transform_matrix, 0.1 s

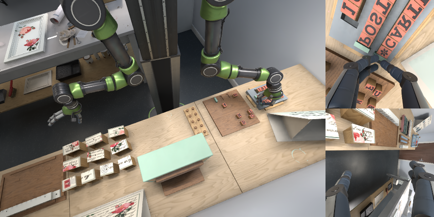R 217 -595 1083, 26 -72 -65, 22 -61 76, 126, tips 0 -75 146, 12 74 147, -12 74 147. L 233 616 903, -2 -2 -100, 79 61 -3, 3, tips 0 10 145, 12 -10 147, -12 -10 146. Base. Camera 611 -22 1799, -46 -2 -89, 15 98 -10
right matrix: 0.940 0.219 0.262 0.217 0.342 -0.608 -0.717 -0.595 0.002 0.763 -0.646 1.083; gripper: 0.126; thumb: 0.000 -0.075 0.146; index: 0.012 0.074 0.147; middle: -0.012 0.074 0.147
left matrix: -0.611 0.791 -0.025 0.233 0.792 0.610 -0.022 0.616 -0.002 -0.033 -0.999 0.903; gripper: 0.003; thumb: 0.000 0.010 0.145; index: 0.012 -0.010 0.147; middle: -0.012 -0.010 0.146
base: 0.000 0.000 0.000

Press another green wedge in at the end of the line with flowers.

right matrix: 0.940 0.219 0.262 0.217 0.342 -0.608 -0.716 -0.595 0.002 0.763 -0.647 1.083
left matrix: -0.611 0.791 -0.032 0.233 0.792 0.610 -0.021 0.616 0.003 -0.039 -0.999 0.900; gripper: 0.004; thumb: 0.000 0.011 0.145; index: 0.012 -0.010 0.146; middle: -0.012 -0.009 0.147
